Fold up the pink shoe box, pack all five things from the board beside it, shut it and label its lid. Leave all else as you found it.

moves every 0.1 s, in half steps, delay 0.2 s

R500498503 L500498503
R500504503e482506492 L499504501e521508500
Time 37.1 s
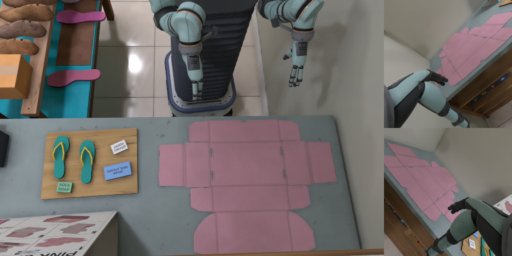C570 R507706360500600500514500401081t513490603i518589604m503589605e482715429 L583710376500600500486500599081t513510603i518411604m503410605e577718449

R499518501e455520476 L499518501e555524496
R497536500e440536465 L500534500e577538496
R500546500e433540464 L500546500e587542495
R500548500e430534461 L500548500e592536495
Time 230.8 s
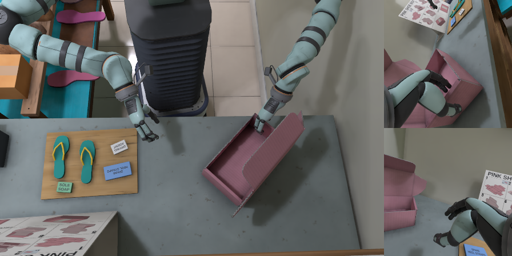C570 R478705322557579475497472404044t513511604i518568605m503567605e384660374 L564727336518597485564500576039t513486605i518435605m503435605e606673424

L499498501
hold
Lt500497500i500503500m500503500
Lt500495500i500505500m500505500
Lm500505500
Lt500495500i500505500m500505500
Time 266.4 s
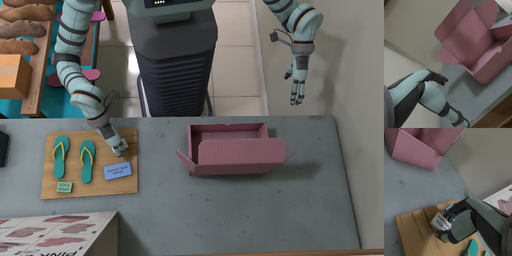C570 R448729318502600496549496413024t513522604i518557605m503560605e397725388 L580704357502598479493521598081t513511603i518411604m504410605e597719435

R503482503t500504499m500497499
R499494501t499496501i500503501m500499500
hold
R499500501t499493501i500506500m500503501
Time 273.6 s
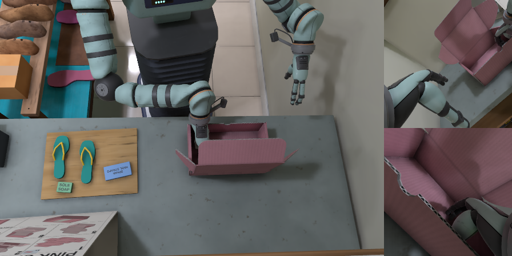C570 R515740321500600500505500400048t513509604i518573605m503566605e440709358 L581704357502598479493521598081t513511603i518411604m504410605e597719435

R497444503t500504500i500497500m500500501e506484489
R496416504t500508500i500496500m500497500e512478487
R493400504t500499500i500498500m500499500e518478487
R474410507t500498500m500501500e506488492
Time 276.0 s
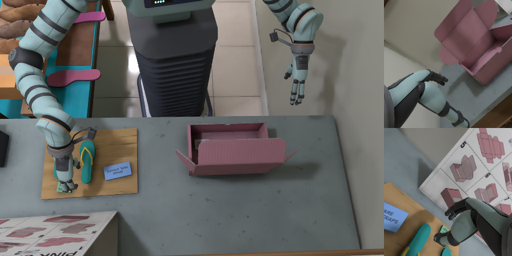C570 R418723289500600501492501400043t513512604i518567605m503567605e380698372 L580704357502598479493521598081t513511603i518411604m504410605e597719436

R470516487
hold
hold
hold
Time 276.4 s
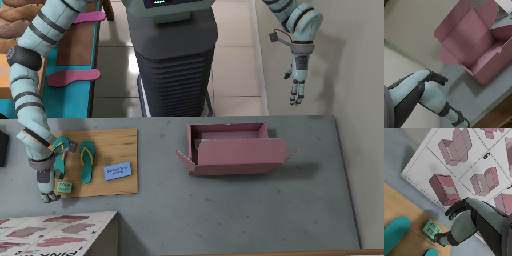C570 R406729283500600500491500400043t513512604i518567605m503567605e379698373 L580704357502598479493521598081t513511603i518411604m504410605e597719436

hold
hold
R503498500
hold
hold
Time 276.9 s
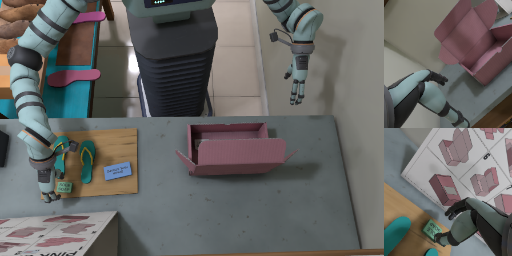C570 R407729283499600500491500400043t513512604i518567605m503567605e379698373 L580704357502598479493521598081t513511603i518411604m504410605e597719436

hold
R504514507499490499500t500496500i500503500m500503500
R505530512499482499500
R502532509500484500500t500497500
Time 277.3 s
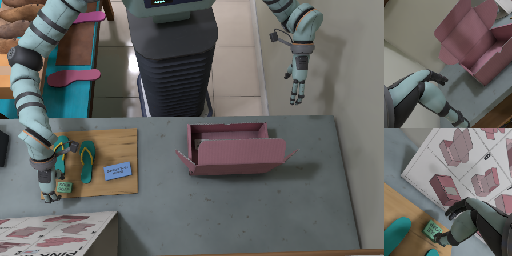C570 R407729283500600500492500400043t513512604i518567605m503567605e379698373 L580704357502598479493521598081t513511603i518411604m504410605e597719436

R501528504500490500500
R501524504
R501520504
R500510503
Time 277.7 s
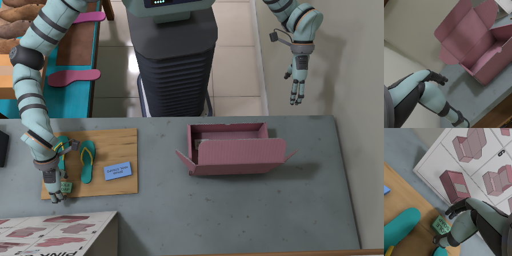C570 R408737284500600500502500400049t513508604i518570605m503570605e379701376 L580704357502598479493521598081t513511603i518411604m504410605e597719436

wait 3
Rm500501500
R499498501
Rm501501500
hold
hold
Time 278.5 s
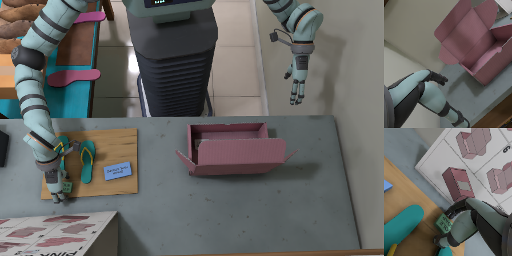C570 R408739285500600500502500400050t513508604i518570605m504570605e379702376 L580704357502598479493521598081t513511603i518411604m504410605e597719436

Rt500506500i500494500m500495500
Rt500512500i500488500m499489500
Rt500512500i500488500m499488500
Rt500511500i500489500m500488500
Rt500510500i500496500m500495500
Rt500500499i500499500m500499500
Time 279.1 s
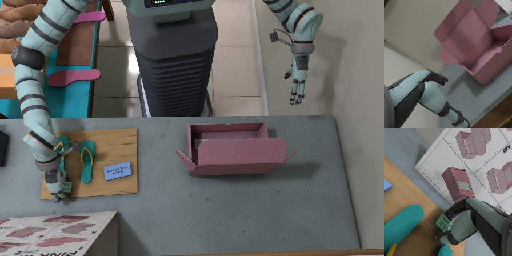C570 R408739285500600500502500400031t513516605i518559605m503560605e379702376 L580704357502598479493521598081t513511603i518411604m504410605e597719436

Rt501508498i500496499m500498499
R500486500t501515496i499490497m500495498
R503462500t502522494i499487496m500494497
R508436500
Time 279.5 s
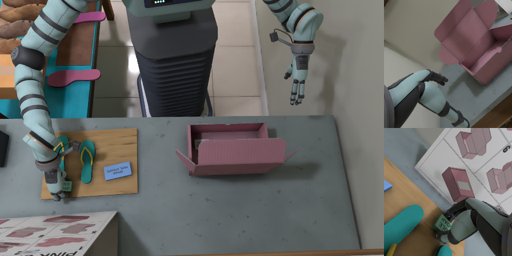C570 R408739285500600500502500400029t513517604i518558605m503558605e379702376 L580704357502598479493521598081t513511603i518411604m504410605e597719436

R515420502i500486496m501493498
R514432504
R508466503
R501490501
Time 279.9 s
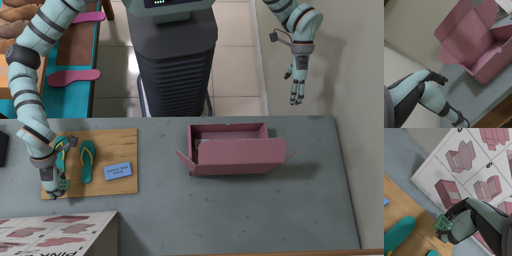C570 R410725284500600499502499400027t513518604i518557605m503558605e378697374 L580704357502598479493521598081t513511603i518411604m504410605e597719436

hold
hold
R541492525
R581488549
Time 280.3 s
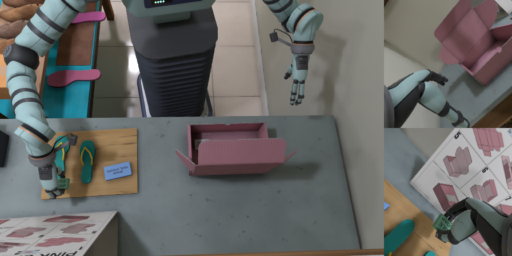C570 R410723284500600500502500400027t513518604i518557605m504558605e378696373 L580704357502598479493521598081t513511603i518411604m504410605e597719436

R595484555500498500500
R596482554
R593484551e530516479
R591484550501498499500
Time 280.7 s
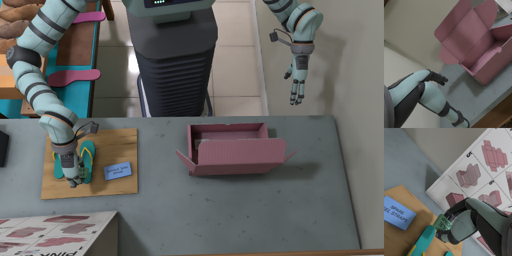C570 R429721295500600499503499400027t513518604i518557605m504558605e380697372 L580704357502598479493521598081t513511603i518411604m504410605e597719436

R591484550
R592484552
R592486555
R592486555501498499500
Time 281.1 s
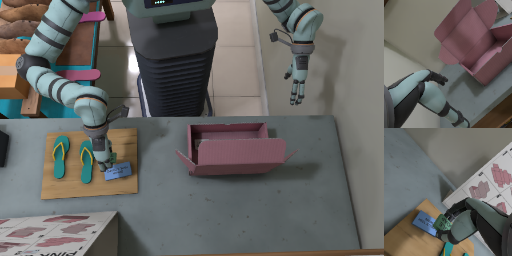C570 R449718306500600499503499400027t513518604i518557605m504558605e388700366 L580704357502598479493521598081t513511603i518411604m504410605e597719435

R592484552
R594484548500498500500e573504462
R595486544e581500462
R596486538e584494462
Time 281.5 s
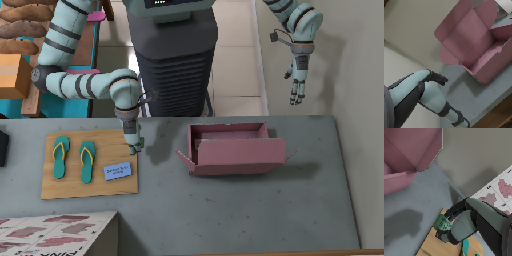C570 R470716317500600499504499400027t513518604i518557605m504558605e402701358 L581704357502598479493521598081t513511603i518411604m504410605e597719435

R598490525e588490467
R598496514e593492476
R603498504e599492484
R603502499e597494491
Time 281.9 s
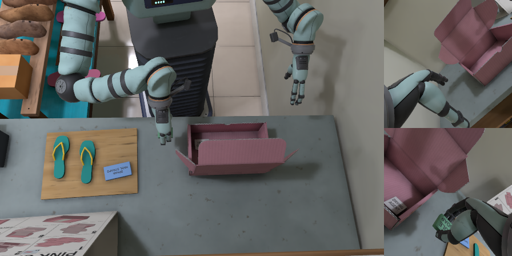C570 R492714323499600500505500400027t513518604i518557605m504558605e422699351 L581704357502598479493521598081t513511603i518411604m504410605e597719435

R595510495
R580522493
R548544494500498497500
R519566497
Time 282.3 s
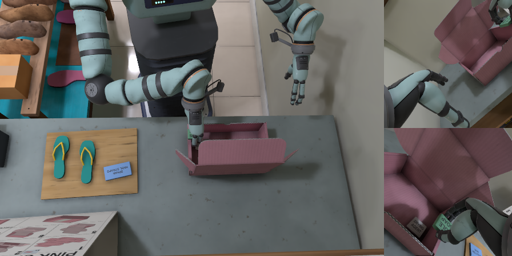C570 R511716322499600500504500400027t513518604i518557605m504558605e437698350 L581704357502598479493521598081t513511603i518411604m504410605e597719435

R503574497
R497572500
R496556501
R496538501
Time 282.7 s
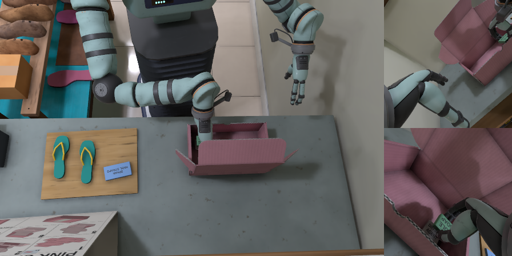C570 R516731321500600500505500400027t513518604i518557605m504558605e442701353 L581704357502598479493521598081t513511603i518411604m504410605e597719435

R499518501
hold
hold
hold
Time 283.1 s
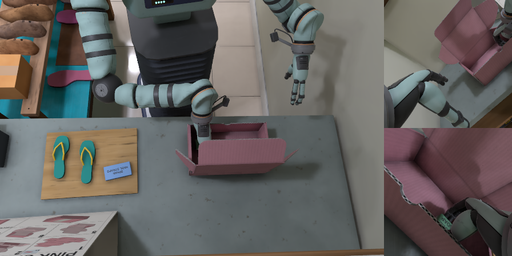C570 R516738321500600500505500400027t513518604i518557605m504558605e441704354 L581704357502598479493521598081t513511603i518411604m504410605e597719435

hold
hold
R496496501
hold
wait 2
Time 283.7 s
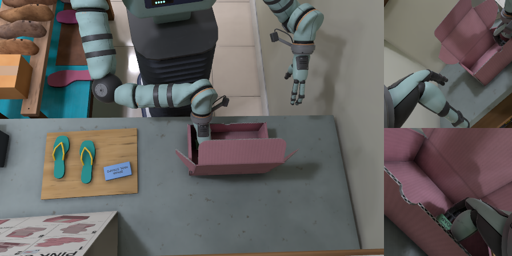C570 R516738321500600500505500400027t513518604i518557605m504558605e440705354 L581704357502598479493521598081t513511603i518411604m504410605e597719435

Rt501510498i500493498m500496499
Rt499500500i500499500m500499500
Rt500499500i500501500m500501500
Rt500499500i500502500m500502500
Rt500499500i500503500m500503500
Rt500498500i500503500m500503500
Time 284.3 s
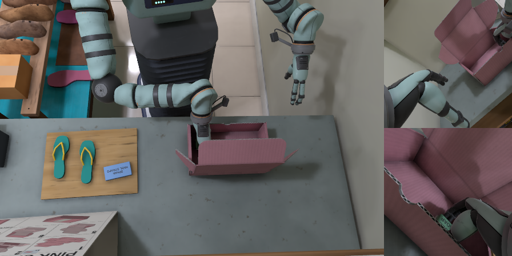C570 R516738321500600500505500400030t512516604i518558605m504558605e440705354 L581704357502598479493521598081t513511603i518411604m504410605e597719435

Rt500495500i500507500m500507500
Rt500497500
hold
hold
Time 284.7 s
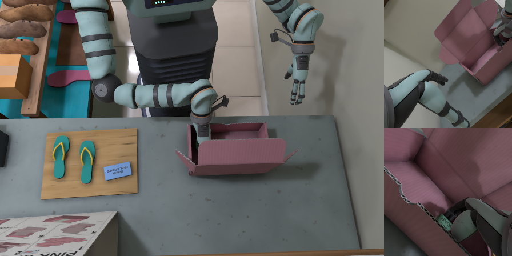C570 R516738321500600500505500400039t512513604i518564605m504564606e440705354 L581704357502598479493521598081t513511603i518411604m504410605e597719435

hold
hold
R497480503
R494448503i499500500e503482489
R491422502e505472485
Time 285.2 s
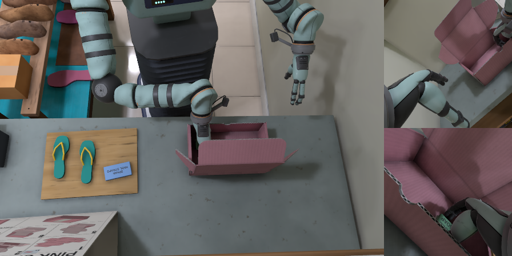C570 R516737321500600500505500400042t512512604i518566605m504567606e440704354 L581704357502598479493521598081t513511603i518411604m504410605e597719435

R490406501e507470483
R471416504e492478485
R444442510m499500500
R419470511
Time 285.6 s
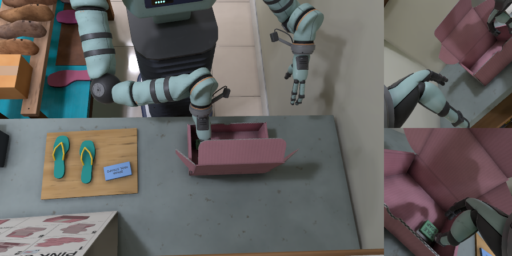C570 R513719322501600500506500400042t512512604i517566605m504567606e440699351 L581704357502598479493521598081t513511603i518411604m504410605e597719436

R400490511
R395502503
R396508488501498501500
R402508472500494503500
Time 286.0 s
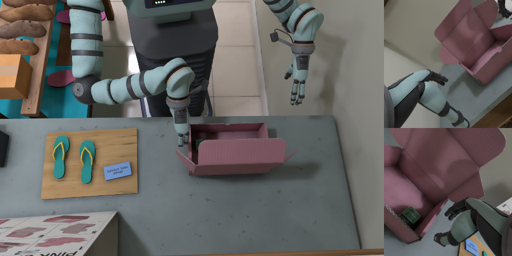C570 R496716323501600500506500400042t512512604i517566605m503567605e428700351 L581704357502598479493521598081t513511603i518411604m504410605e597719435

R406506455500490503500
R410506444501488501500
R413508441500486500500
R411512443500486500500
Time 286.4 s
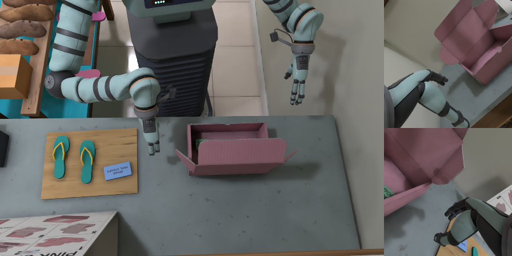C570 R473718314500600500513500401042t512512604i517566605m503567605e403701357 L581704357502598479493521598081t513511603i518411604m504410605e597719436

R410514444500486500500
R415524447500490500500
R427542455497494500500
R449542470497496500500
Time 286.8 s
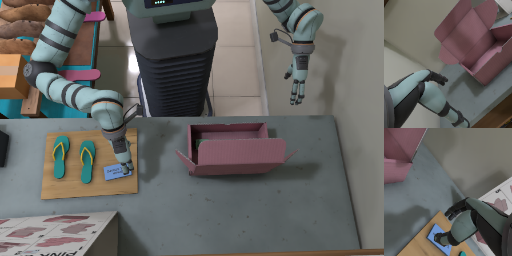C570 R456721302500600501522501402042t512512604i517566605m503567605e392699362 L580704357502598479493521598081t513511603i518411604m504410605e597719436

R477520489e498514513
hold
hold
hold
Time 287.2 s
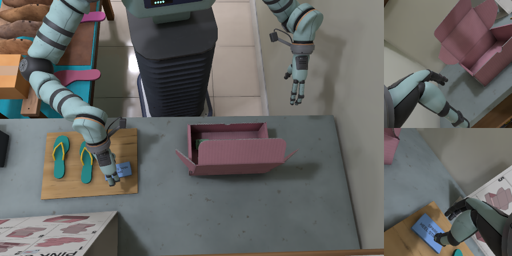C570 R447728296500600500524500403042t512512604i517566605m503567605e388702367 L580704357502598479493521598081t513511603i518411604m504410605e597719435

hold
R501498501
R503498503
hold
hold
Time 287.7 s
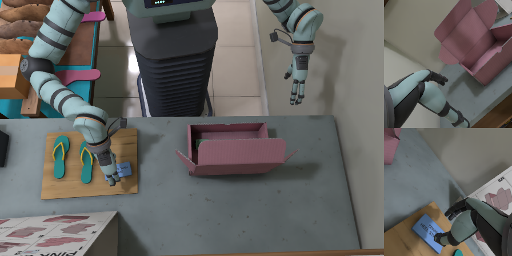C570 R447728296500600500524500403042t512512604i517566605m503567605e388702367 L580704357502598479493521598081t513511603i518411604m504410605e597719435

hold
R500524508500494500500t500495500i500506500m500505500
R498548513500488500500t500491500i500510500m500510500
R495548510
R498536504500498500500
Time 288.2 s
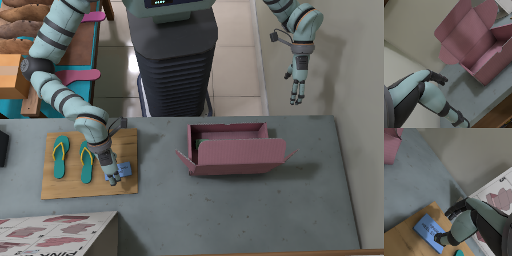C570 R448732297500600500527500404047t512510604i517569605m503569606e387704370 L581704357502598479493521598081t513511603i518411604m504410605e597719436

R500520503
hold
hold
Rm501500500
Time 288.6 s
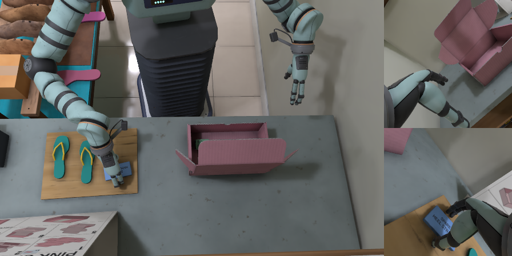C570 R447739298500600500529500404060t512503604i517576605m503576605e388706371 L580704357502598479493521598081t513511603i518411604m504410605e597719435

Rt500503500i500497500m501497500
Rt500509500i500492500m501492500
Rt500512500i500488500m500488500
Rt500512500i500488500m500488500
Rt500509500i500493500m500488500
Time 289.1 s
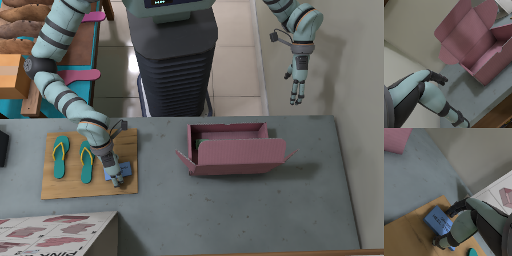C570 R447739298500600500529500404052t512508605i517571605m504574605e387706371 L580704357502598479493521598081t513511603i518411604m504410605e597719435

Rt501503500i500498500m500502500
Rt502510499i500493499m500502500
Rt502518496i500488498m500499499
Rt502520496i500486498m500496499
R500496500t502521495i500484497m500493499
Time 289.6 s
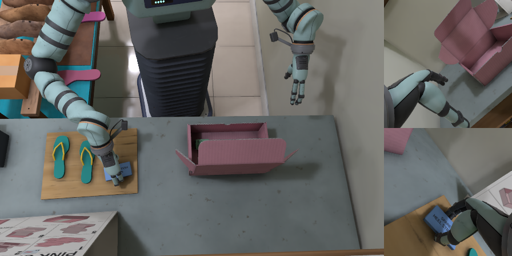C570 R447739298500600500529500404042t512512605i518566606m503568605e387706371 L581704357502598479493521598081t513511603i518411604m504410605e597719435

R501476501i499483497m500493499
R505450503
R511428503
R514424504
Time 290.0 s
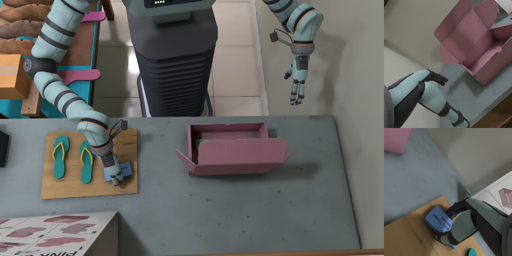C570 R447737298500600500529500404039t512514604i518566606m503567605e387706371 L580704357502598479493521598081t513511603i518411604m504410605e597719435

R510448502
hold
hold
hold
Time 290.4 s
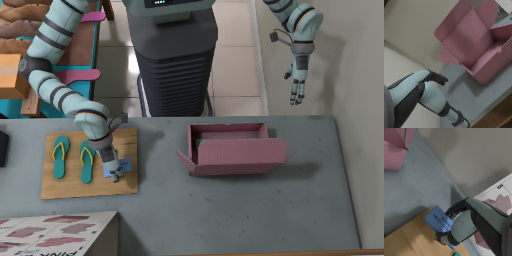C570 R450724298500600500529500404039t512514604i517565606m503566605e387700366 L581704357502598479493521598081t513511603i518411604m504410605e597719436

R534488532500508500500
R567478560500516500500
R578474570500518500500
R580474568500518500500
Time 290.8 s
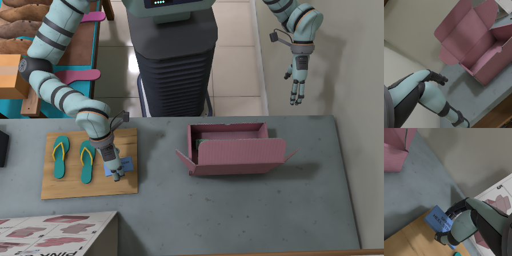C570 R455723302500600500525500403039t512514604i517565606m503566605e391700364 L580704357502598479493521598081t513511603i518411604m504410605e597719436

R580472565500518500500
R582472561500516500500
R585476550501514501500
R589482536503510500500e593490463
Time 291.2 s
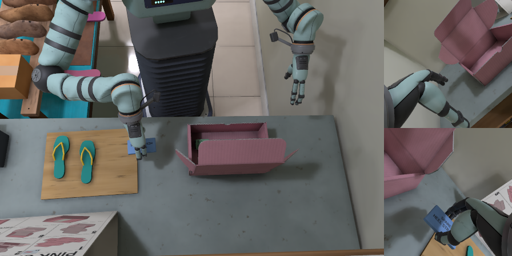C570 R472717317500600499512499401039t512514604i517565606m503566605e404700357 L581704357502598479493521598081t513511603i518411604m504410605e597719435

R597488521e598492472
R602494506e599490479
R598498487499500499500e596490487
R595500471
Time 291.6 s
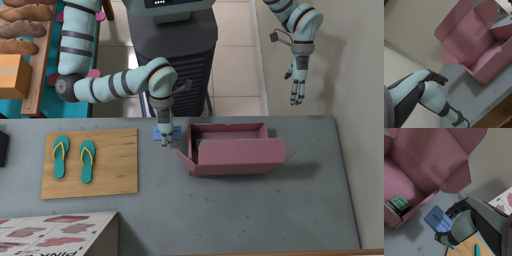C570 R490715323500600501506501400039t512514604i517565606m503566605e419699351 L581704357502598479493521598081t513511603i518411604m504410605e597719435

R590500460499500499500
R586500455
R573512459
R557528468
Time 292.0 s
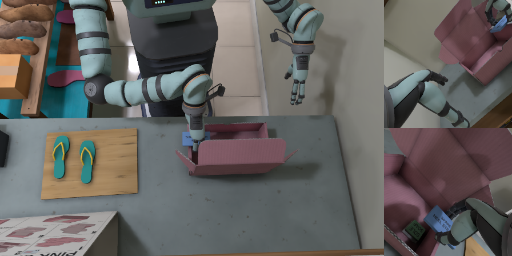C570 R514715316499600501505501400039t512514604i517565606m503566605e445693349 L581704357502598479493521598081t513511603i518411604m504410605e597719435

R529550482
R507570493
R497578497
R496574501
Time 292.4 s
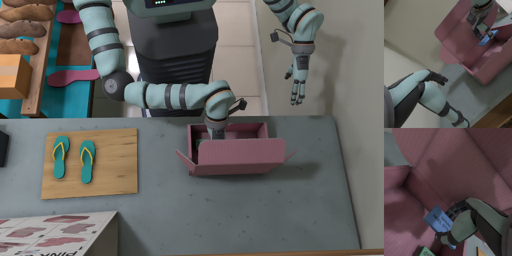C570 R525724311499600501505501400039t512514604i517565606m503566605e451694351 L581704357502598479493521598081t513511603i518411604m504410605e597719435

R498556504
R500538503
R499520501
hold
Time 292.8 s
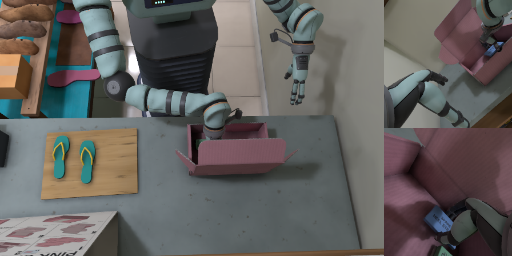C570 R525738311500600500505500400039t512514604i517565606m503566605e451698353 L581704357502598479493521598081t513511603i518411604m504410605e597719435

hold
hold
Rt501516497i500488498m500496499
Rt500506500i500496500m500499500
Rt500499500i500501500m500501500
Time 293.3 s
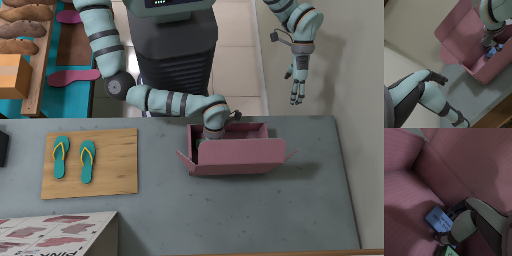C570 R525740311500600500505500400039t512514604i517565605m503566605e451699354 L581704357502598479493521598081t513511603i518411604m504410605e597719435

Rt500499500i500502500
Rt500499500i500502500m500502500
Rt500498500i500503500m500503500
Rt500494500i500506500m500506500
Rt501493500i500508500m500508500
Rt501493500m500507500
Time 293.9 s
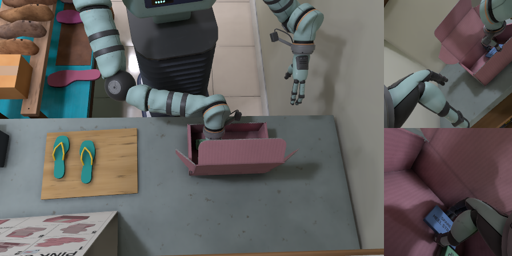C570 R525740311500600500505500400044t512511605i517567605m503568605e451699354 L581704357502598479493521598081t513511603i518411604m504410605e597719435

Ri501505500m500506500
Rt500499500i501503499
Rt500502500i500501500m501500500
R497492500t500508500i500495500m500497500
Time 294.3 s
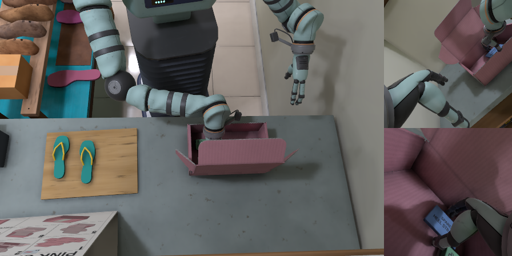C570 R525740311500600500505500400059t513504605i518575605m503576605e451699354 L581704357502598479493521598081t513511603i518411604m504410605e597719435

R497466503t501515499i499491500m500494500e499484490
R495434507t501517499i500489500m500493500e498476486
R495412518t500495500i500501500m500500501e499476487
R491404526m500502500
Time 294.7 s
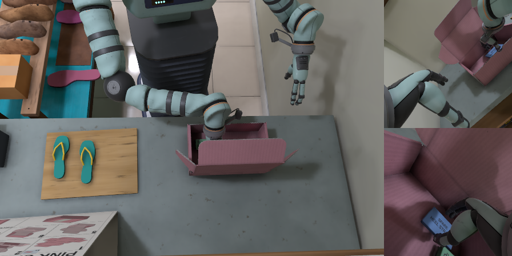C570 R525736311500600500505500400044t513514604i517569605m503572605e451698353 L581704357502598479493521598081t513511603i518411604m504410605e597719435

R471420534i500506500
R446444535
R420468537
R403486536
